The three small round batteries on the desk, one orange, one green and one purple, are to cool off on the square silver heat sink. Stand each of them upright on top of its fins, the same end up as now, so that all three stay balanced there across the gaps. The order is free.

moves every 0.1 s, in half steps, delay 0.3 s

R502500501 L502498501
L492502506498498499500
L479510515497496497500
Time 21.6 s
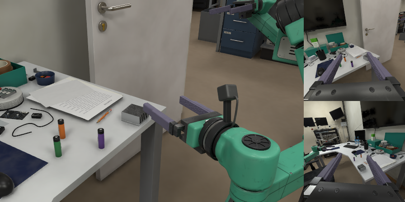C527 R558549513420507441443521579080e653589517 L509574392447507585585505553080e599578383

L461520531494492492500
L438530546492488490500
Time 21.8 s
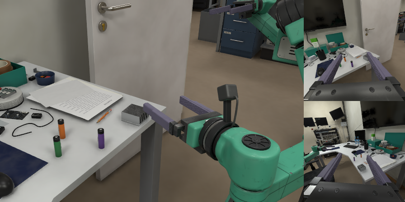C527 R558549513420507441443521579080e653589517 L508574393447508584585505553080e599578383

L423538557489486487500
L418540561487484486464
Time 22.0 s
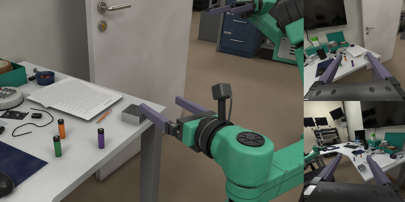C527 R558549513420507441443521579080e653589517 L504576396445511583583504555080e598579384

L416542561487484486500
L416542561487484486500
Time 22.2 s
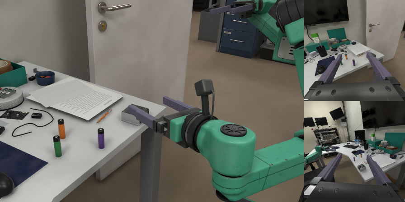C527 R558549513420507441443521580080e653589517 L496580402442516580581502559080e596580385

L417542559488482484500
L418542559488482484500
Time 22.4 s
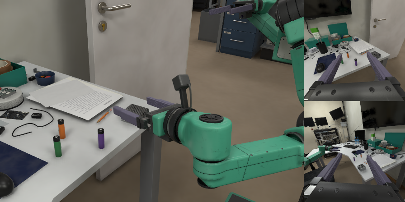C527 R558549513420507441443521580080e653589517 L487585408438523575578501563080e592581385

L418542559487482486500
L418542559487482486500e433498505
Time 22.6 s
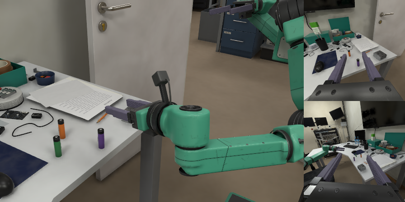C527 R558549513420507441443521580080e653589517 L478590415436530571574500567044e587581385

L418540559487482486500e425496509
L418540559487484486500e418490514
